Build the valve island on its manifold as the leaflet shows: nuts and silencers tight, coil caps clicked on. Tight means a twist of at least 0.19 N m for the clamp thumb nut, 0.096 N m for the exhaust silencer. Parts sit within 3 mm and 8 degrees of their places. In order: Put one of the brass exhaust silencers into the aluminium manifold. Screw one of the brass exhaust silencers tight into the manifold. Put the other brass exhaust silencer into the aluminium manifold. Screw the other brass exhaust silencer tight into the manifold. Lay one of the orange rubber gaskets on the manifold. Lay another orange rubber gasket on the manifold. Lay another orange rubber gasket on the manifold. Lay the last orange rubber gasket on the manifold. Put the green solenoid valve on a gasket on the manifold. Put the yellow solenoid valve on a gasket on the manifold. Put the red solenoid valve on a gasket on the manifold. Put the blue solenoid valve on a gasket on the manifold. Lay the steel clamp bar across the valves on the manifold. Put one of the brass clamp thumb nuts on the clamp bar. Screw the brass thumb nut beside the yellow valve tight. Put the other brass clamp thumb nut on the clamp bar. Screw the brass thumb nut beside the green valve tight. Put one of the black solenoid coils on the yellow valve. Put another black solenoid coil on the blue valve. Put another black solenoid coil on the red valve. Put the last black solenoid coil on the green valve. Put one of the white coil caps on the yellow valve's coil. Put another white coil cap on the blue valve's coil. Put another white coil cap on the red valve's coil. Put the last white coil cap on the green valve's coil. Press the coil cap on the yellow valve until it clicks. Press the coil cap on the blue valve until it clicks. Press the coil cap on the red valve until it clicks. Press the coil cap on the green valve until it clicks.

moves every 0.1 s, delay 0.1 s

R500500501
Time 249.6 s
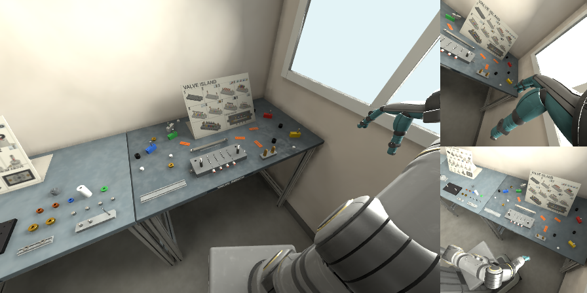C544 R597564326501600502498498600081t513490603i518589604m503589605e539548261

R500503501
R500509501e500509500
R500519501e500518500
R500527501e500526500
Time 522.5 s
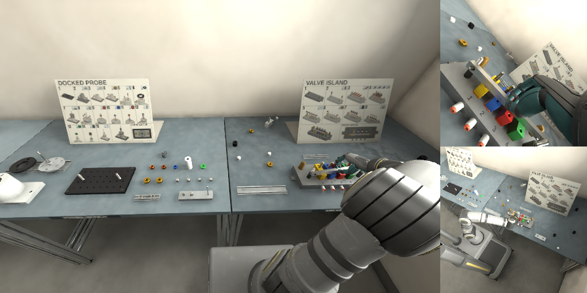C544 R612619343497597524482476595000t515536602i517548604m503548605e556552274

R501491500
R501488500
R501487500t501513495
R500489500
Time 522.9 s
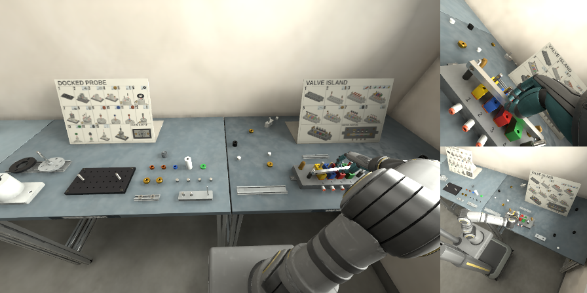C544 R612617343496597524482476595004t514533603i517549605m503549605e556551273

hold
hold
hold
hold
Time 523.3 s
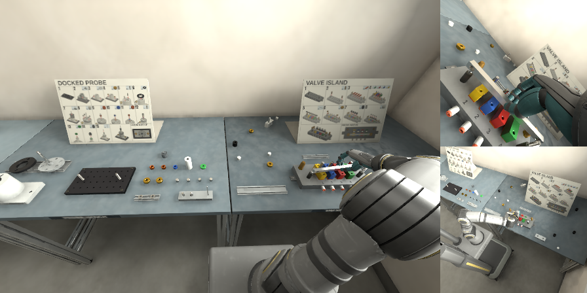C544 R612615343497597524482476595005t515532604i517550605m503550605e555551273

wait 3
R500491501
R500483501
R499474502
R496471505
R486475518498501500500
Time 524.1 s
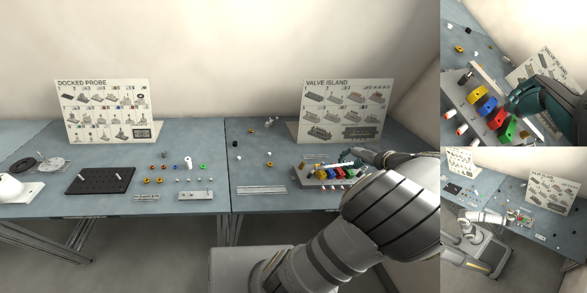C544 R612611343497597524482476595005t515532604i517550605m503550605e554551272

R475483531496502499500
R464491543494504499500t501515493i500492497
R457497548494505499500
R454505549494505499500
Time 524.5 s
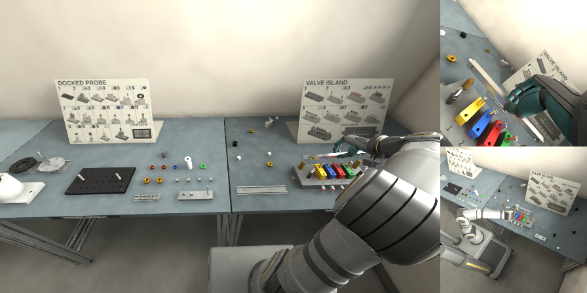C544 R605604351498598520484480597005t515532604i517550605m503550605e551550272

R454513550494505499500
R454520550494505499500
R453525550494505499500
R453529547494504499500
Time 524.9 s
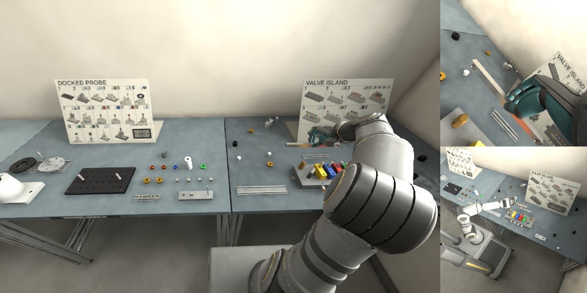C544 R590608368499599513490487599005t515533603i518551605m503550605e549550276

R454532545494504499500
R456533541494504499500
R458534537495505500500
R463533531496503500500
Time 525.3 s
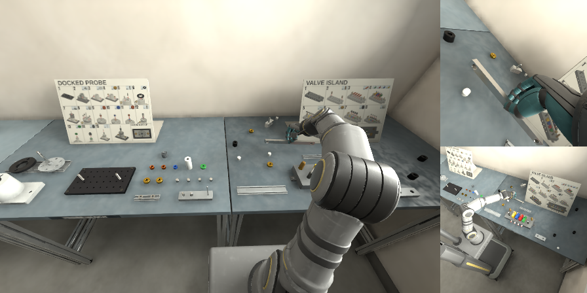C544 R575618383501600505495495600005t515533603i518551605m503550605e548553285

R468530524498502500500
R479524516
R489518508
R497510503
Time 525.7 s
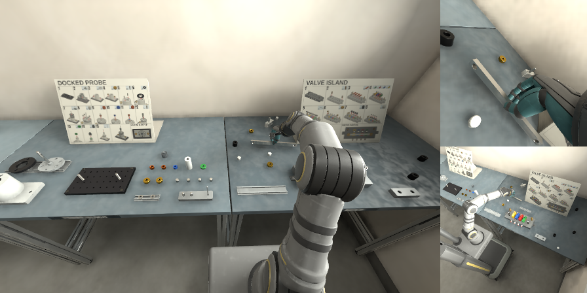C544 R563630392501600501498499600005t515533603i518551605m503550605e546558294

hold
hold
hold
hold
hold
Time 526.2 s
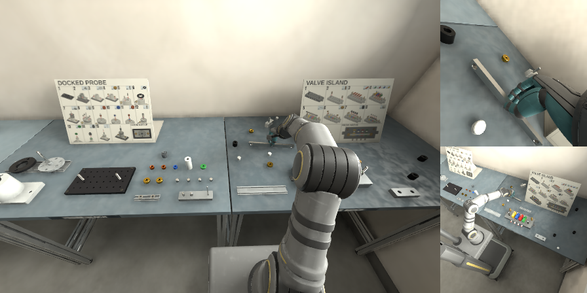C544 R563632393501600501498499600005t515533603i518551605m503550605e546558295

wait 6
R500500500
R500502500
R500503500
R500504500t500511496i499492498m501497499
Rt500504499i500497500m500499500
Rt500499500i500501500m500501500
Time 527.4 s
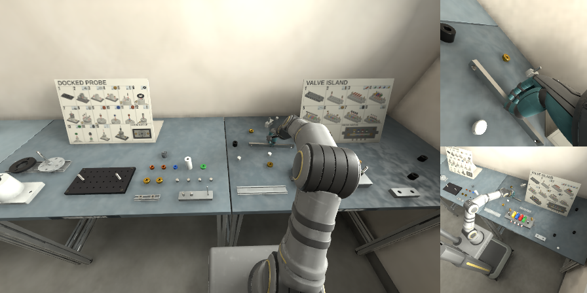C544 R563633393501600501498499600005t515533603i518551605m503550605e546558295

Rt500499500
Rt500499500i500502500m500502500
Rt500498500i500503500m500503500
Rt500494500i500506500m500507500
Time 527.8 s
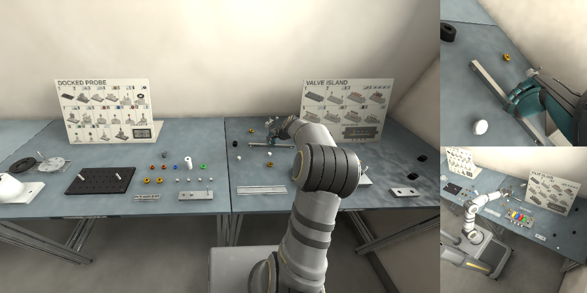C544 R563633393501600502498498600009t515531604i518552605m503551605e547558295

Rt499487501i500508500m500509500
Rt498489501
hold
hold
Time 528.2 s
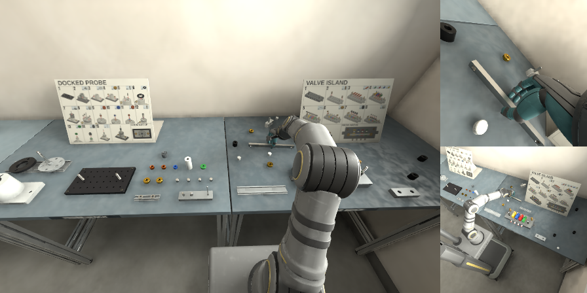C544 R563633393501600501498499600026t514521604i518560606m503560606e547558295

hold
hold
R502499497500504500500
R503498494500507500500
R502498492500507500500
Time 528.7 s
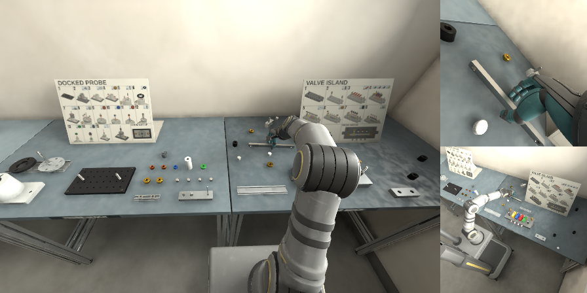C544 R563633392501600501499499600031t513518605i518561606m503561606e546558295

R501498493
R500498494
R501497494
R500498494
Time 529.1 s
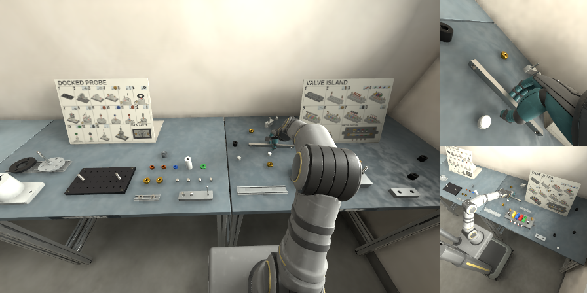C544 R564633390501600502505498600031t513518605i518561606m503561606e545557293

R500497494
R500497494
R500498494
R501498495
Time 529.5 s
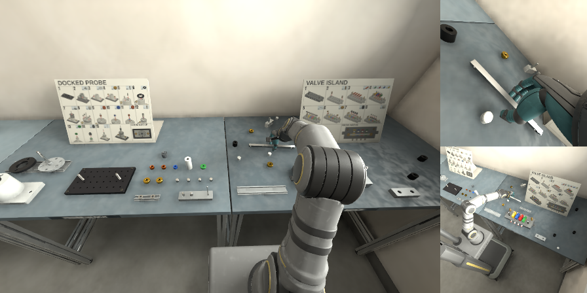C544 R563632388501600502505498600031t513518605i518562606m503561606e545555291

R501497497
hold
hold
R500500500
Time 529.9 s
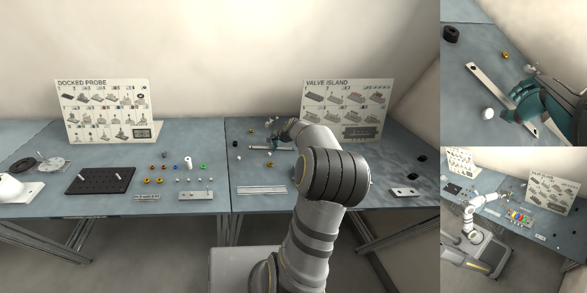C544 R564631387501600502505498600031t513518605i518561606m503561606e544555290

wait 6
R500501504500501500500
R499503507500502500500
R499506507
R499508504
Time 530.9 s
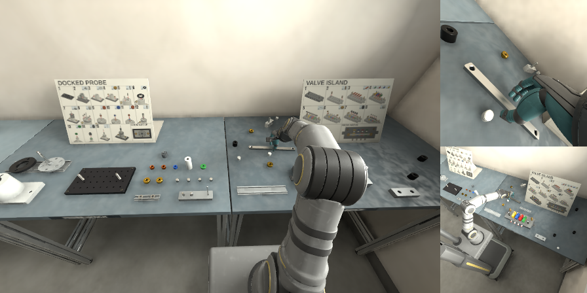C544 R563632388501600501506499600031t513518605i518561606m503561606e544555291

R500509501
R500508500
hold
hold
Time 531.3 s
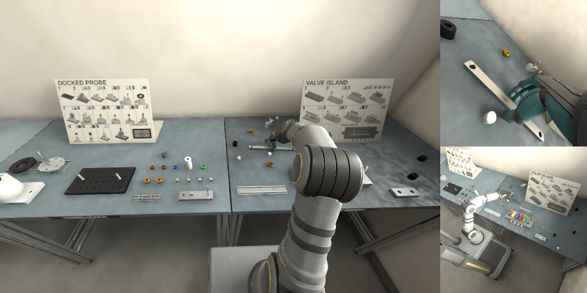C544 R563635388501600501507499600031t513518605i518561606m503561606e544556292

hold
Rt499503500i500496500m500496500
Rt499506500i500494500m500494500
Ri500494500
Rt500505500i500493500m500494500
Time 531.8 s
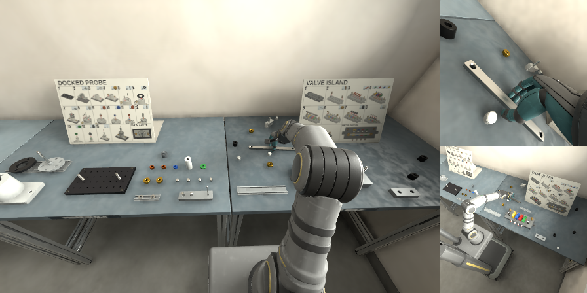C544 R563635389501600502507498600024t512521605i518558606m503557606e544556292

Rt500504500i500493500m500494500
Rt500504500i500493500m500494500
Rt500504500i500492499m500499499
Rt500501500i500497499m500498499
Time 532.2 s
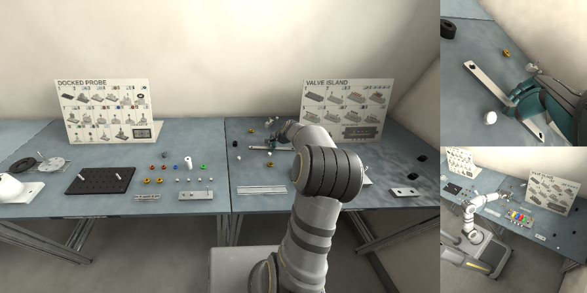C544 R563634389501600502507498600014t512526605i518552606m503552606e544556292

Rt501507498i499494498m500497499
Rt501513495i499491496m501494498
Rt502517494i499488496m501494498
hold
Ri499488496m500494498
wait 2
R501495500
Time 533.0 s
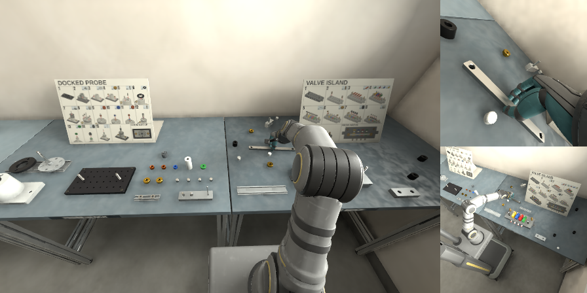C544 R563635389501600502507498600011t513527604i518550606m504551605e545556292

R501489499
R505482497
R509477492
R519472483500499500500
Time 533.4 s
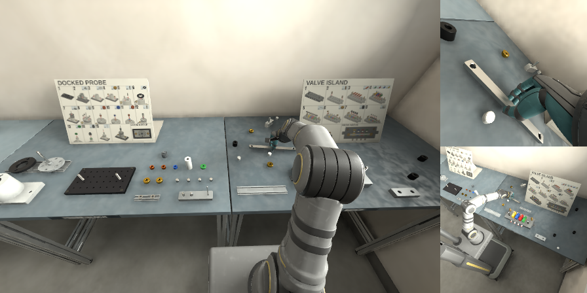C544 R563632388501600501506499600011t513527604i517550606m503551606e544556291

R528468474
R537465467500498500500
R541465463500498500500
R543468460500498500500
